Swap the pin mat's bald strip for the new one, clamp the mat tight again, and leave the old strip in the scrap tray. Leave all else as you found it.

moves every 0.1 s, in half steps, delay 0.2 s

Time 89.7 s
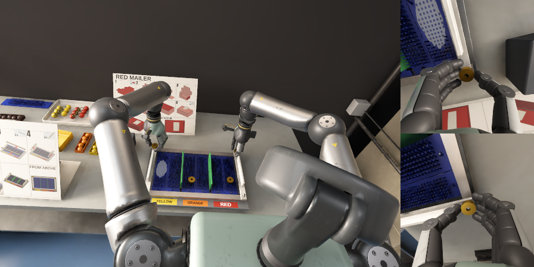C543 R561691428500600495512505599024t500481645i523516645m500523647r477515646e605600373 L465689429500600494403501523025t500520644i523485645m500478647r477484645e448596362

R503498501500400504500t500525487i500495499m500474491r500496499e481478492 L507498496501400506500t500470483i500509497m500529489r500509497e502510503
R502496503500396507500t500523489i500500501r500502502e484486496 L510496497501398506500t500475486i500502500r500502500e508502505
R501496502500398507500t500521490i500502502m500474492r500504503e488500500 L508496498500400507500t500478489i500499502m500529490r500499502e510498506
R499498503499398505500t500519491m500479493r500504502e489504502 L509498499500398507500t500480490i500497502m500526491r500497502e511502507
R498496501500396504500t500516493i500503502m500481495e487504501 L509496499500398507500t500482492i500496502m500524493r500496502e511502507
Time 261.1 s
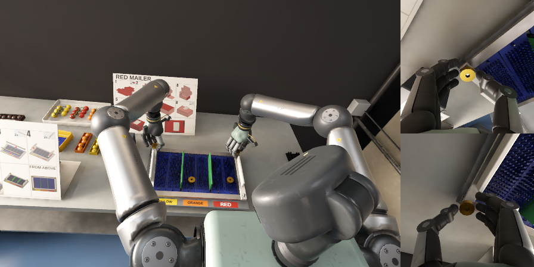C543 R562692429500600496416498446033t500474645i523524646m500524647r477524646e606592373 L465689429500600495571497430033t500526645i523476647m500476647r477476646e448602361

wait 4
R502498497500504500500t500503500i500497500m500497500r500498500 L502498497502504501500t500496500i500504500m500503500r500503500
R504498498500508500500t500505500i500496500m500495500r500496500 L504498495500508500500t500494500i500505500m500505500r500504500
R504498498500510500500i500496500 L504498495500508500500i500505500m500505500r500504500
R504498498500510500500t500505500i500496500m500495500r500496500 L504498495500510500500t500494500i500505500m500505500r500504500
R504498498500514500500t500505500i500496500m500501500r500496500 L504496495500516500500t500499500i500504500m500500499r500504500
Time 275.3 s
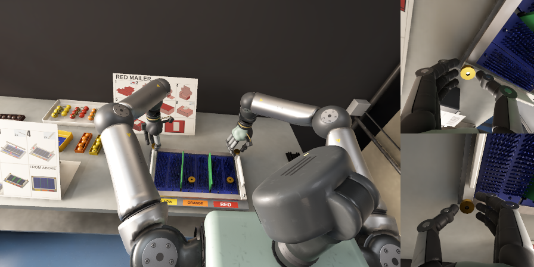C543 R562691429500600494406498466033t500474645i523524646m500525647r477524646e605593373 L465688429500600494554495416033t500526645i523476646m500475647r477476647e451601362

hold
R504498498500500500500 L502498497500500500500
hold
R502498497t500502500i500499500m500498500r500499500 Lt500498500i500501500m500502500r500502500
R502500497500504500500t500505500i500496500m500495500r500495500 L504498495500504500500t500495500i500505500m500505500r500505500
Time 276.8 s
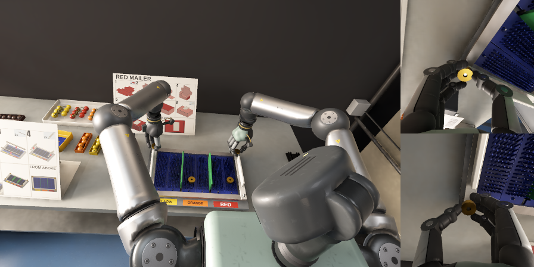C543 R562692429500600494403499476023t500482644i523514645m500522647r477513645e607597374 L465690428500600494546494411022t500516643i523492642m500477647r477493642e450600362

R495498496500604493500i500497500r500497499e490504500 L502496504499606492500t500481491i500496502m500521494r500496502
R495498496500602493500t500522490i500499501m500476492r500500501e487504500 L502496504499604492500t500484493i500495502m500520494r500495502e521494509
R497498498500604493500t500520491i500502501m500480494r500502501e487504500 L503496502499606492500t500486494i500495502m500519495r500495502e516504509
R496498499500604493500t500517493i500503502m500482495r500503502e486508502 L505496504499604492500t500487495i500497502m500522494r500496502
R496498499499606494500t500515494i500504502m500483496r500504502e486506502 L506498502499606492500i500497502m500521494e514504511
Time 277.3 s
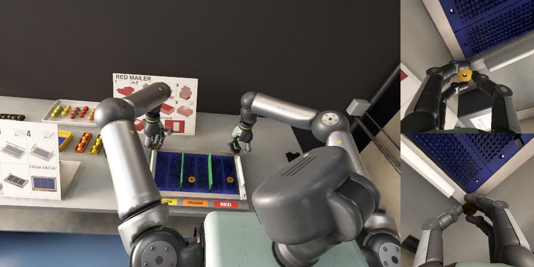C543 R562692428500600494424504565022t500484644i523504641m500523647r477503641e608599375 L464690428500600494455494411022t500515643i523497641m500476647r477497641e452595361

R498498499499606494500t500514495i500504502m500484496r500504502 L506498499500608493500t500487495i500499501e508510509
R498500499499596494500t500512495i500504501m500486496r500504501 L504498498499598494500t500488495i500499500m500516495r500498501
R498500499500560497500t500511496i500504501m500487497r500504501 L504498498500562497500t500490497i500497501m500514496r500498501
R501498498498520499500t500509496m500488497 Lt500491497r500497501
Ri500503500m500486496 Lt500492497m500515495
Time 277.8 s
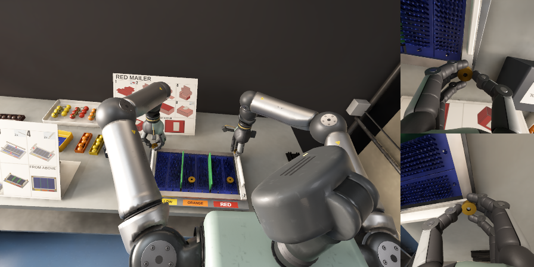C543 R561692428500600493512506599023t500482645i523508644m500523647r477507643e608601376 L464690429501600494401500489022t500517644i523493643m500477648r477493643e454595362

Rt500511496i500501500 L504498495t500493498i500497501m500516495r500498501
Rt500509497m500489497 Lt500495498i500498500m500512496r500499500
R501498498502498501500t500503499i500499500m500496499 Lt500498499i500500499m500504499r500501500
R501498498502496501500t500499500m500501500 L505496496500496500500t500499500i500501500m500499500r500501500
R503496500500492500500i500501500 L505494496500490500500t500500499r500500499
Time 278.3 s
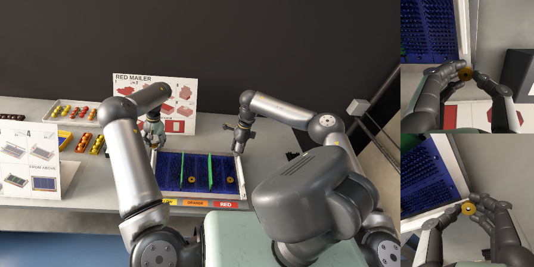C543 R561692428500600493529507595023t500481645i523512644m500522647r477510644e607602376 L464689429500600494400500506023t500518645i523489644m500477648r477490645e454594362

R503494500499484502500m500501500r500501500 L505494496500484500500t500500499i500499500m500498500r500499500
R503492500500464503500t500500499i500502500m500502500r500502500 L505492496499466502500t500500499m500498500r500498500
R503492500500444503500t500498499i500504500m500504500r500504500e488482493 L505490496499444504500t500502500i500496500m500496500r500496501
R504494498501422506500t500495499i500509501m500505500r500509501 L505494496500420507500t500505500i500491501m500495499r500490501
R502496497500404507500i500509502m500503500r500510502 L502496497501404508500t500506500i500490502m500498499r500489502
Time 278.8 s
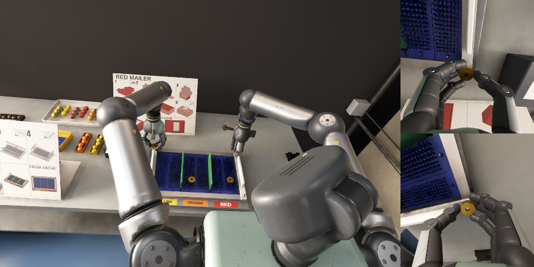C543 R561691429500600493519507598027t500479645i523512644m500523647r477511644e607601376 L465689429500600493400500496027t500520645i523489644m500476648r477490644e454595362

R502498497500398507500t500496500i500508502m500500499r500509502 L502498497501398508500t500505500i500491502m500501499r500491501
R501498498501398506500t500498500m500498499e482478491 L501498498500398507500t500502500i500494502m500503500r500494501e505514506
R502498497501398506500t500500501m500497500r500503501e484486495 L500500497500398507500m500503500e511502506
R502498494500396507500t500501500e492502501 L501496496501396508500t500499500
R504500495500398507500t500501500i500501500r500501500e495508504 L502498497501396508500i500499500e506502505
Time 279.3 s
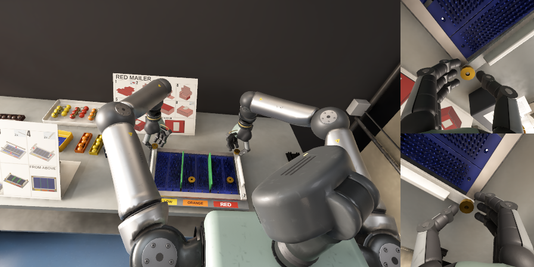C543 R561690429500600494433505574035t500473645i523522646m500526646r477522646e605594373 L465688429500600493443494418036t500527645i523478646m500473647r477478646e452599362

R502500497500396507500m500499500r500501500e493506502 L501500496500396507500i500499500
R502500497500396507500e492504501 L502498497501398508500e505512506
R502500497501402506500e493508502 L501500496501400508500e505508506
R502504497499424504500 L500502497501424506500
R502508497500452503500 L501506496500454503500
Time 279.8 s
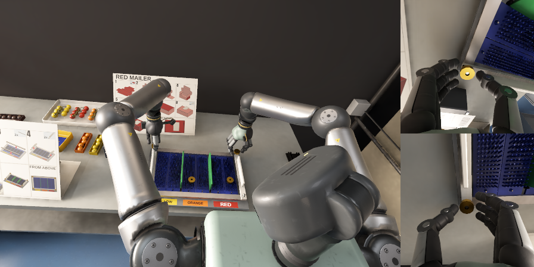C543 R561690429500600493401499485033t500474645i523524647m500525647r477524647e605593373 L465688429500600493537494407034t500526645i523476647m500475647r477476646e452600362

R502506497502478501500e496512505 L502506497500476503500
R502500497500494500500
L502498497500500500500
hold
Rt500502500i500498500m500498500r500498500 Lt500498500i500502500m500502500r500501500
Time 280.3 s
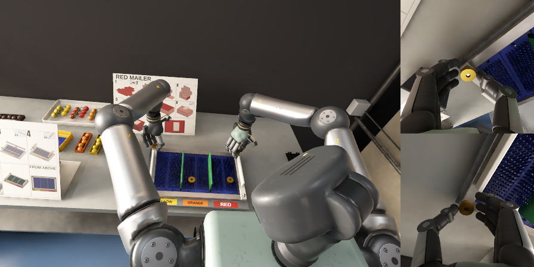C543 R561692429500600493416497446033t500474645i523524647m500525647r477524647e605594374 L465690429500600493572496430034t500526645i523476647m500475647r477476646e451601363

R501498498500504500500t500505500i500495500m500495500r500495500 L502496497500504500500t500495500i500505500m500506500r500504500
R504498498500508500500m500495500 L505496496500508500500i500505500
R506498499500510500500t500505500i500495500m500495500r500495500 L505498496500510500500t500495500i500505500m500506500r500504500
R506498499500510500500t500501500i500498500m500498500r500498500 L504498495500510500500t500499500i500505500m500501500r500504501
R504500498500516500500t500513495i500494498m500492497r500494498 L504498495501516498500t500501500r500504500
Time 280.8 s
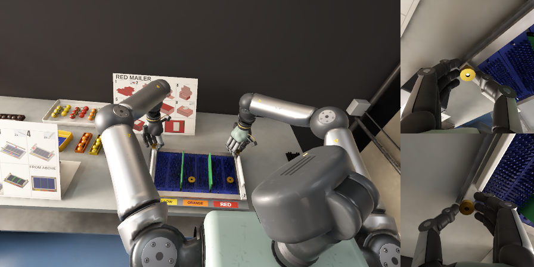C543 R561692429500600493414497449027t500477645i523520647m500521647r477520647e604595374 L465689429500600493569495428027t500523645i523480647m500479647r477479646e451601363

R504500498501524498500t500526487i500487495m500483494r500487495 L504498495500524497500t500493498i500503499m500506498r500502499
R505498496501544496500t500535479i500482492m500478490r500482492 L504498495500544497500t500478491i500509496m500514495r500509496e512492504
R502498494501564496500t500532481m500476490 L504498495501566496500t500467482i500516493m500521492r500515494
R499498494501584496500t500529484i500492497m500472490r500492497 L502496497500584493500t500468482m500523491r500514494
R495496494499598494500t500525487i500498501r500498501e495514504 L500496500499596492500t500471484m500526490e522484504
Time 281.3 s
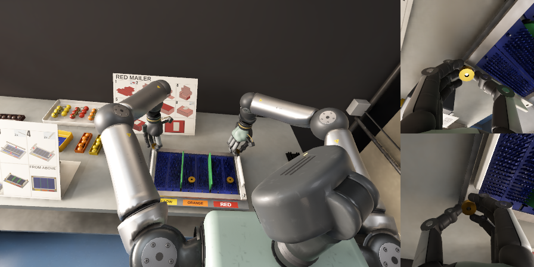C543 R563692429501600493405498470022t500483643i523508642m500523647r477508642e606596374 L465690429500600493551494414023t500520644i523486646m500479647r477485645e451600362

R495498494499604494500t500523489i500501502m500471490r500501502e489504501 L500496503499602492500t500476488i500503500m500527491r500502500
R494498495500604493500t500521490i500503502m500473491r500503502e489506501 L500496503499606492500t500479490i500498501m500523493r500498502
R495498496500604493500t500519492i500504502m500479494r500504502e486506502 L502496504500606490500t500482492i500496502m500521494r500496503e514500508
R495498496499606492500t500516493i500505502m500481495r500505502e484504501 L503496502499606492500t500485494i500495502m500519495r500496502e510510507
R494498498499604492500t500513494i500505502m500483495r500505502e483504499 L503496502499604492500t500487495i500495502m500518495r500495502
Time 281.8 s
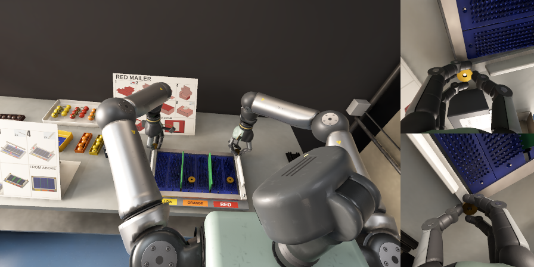C543 R563692428500600493417503555022t500484643i523501641m500523647r477502641e608599375 L465690428500600493465493407022t500516643i523499641m500476647r477497641e453595361

R496500499500604493500t500512495i500505502m500484496r500505502e484506501 L504498501499604492500t500489495i500496502e514506511
R497500498500604493500t500512495m500483495 L506498499499604492500t500489496r500496501e510512510
R497498498499596494500 L506498499499596492500t500490496i500498501e510512510
R498500499500560497500t500513495m500483495 L504498498498560496500i500498501
hold
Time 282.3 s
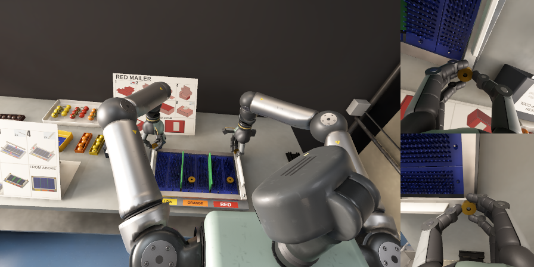C543 R562692428500600493493507599023t500482644i523508643m500523647r477508643e607600375 L464690429500600493404498471023t500517644i523493643m500477648r477492644e454595362

R500498497500504500500 L504498495500504500500
L504498495
Rt500515494i500499500m500482495r500499500
Rt500511496m500486497 L504496495500498500500t500492497m500513496
R501498498499496502500t500504499m500495499 L505496496500496500500t500497499m500505499
